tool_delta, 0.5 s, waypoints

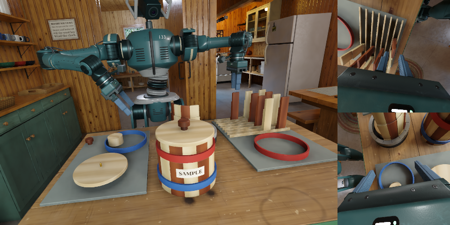R -174 201 700, 54 84 6, 11 0 -99, 110. L 308 184 865, 0 100 0, -14 0 99, 28. Base. Camera 372, -2 32 95, 100 8 0

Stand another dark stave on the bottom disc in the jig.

R500500500 L496499550500500503500 B500500500
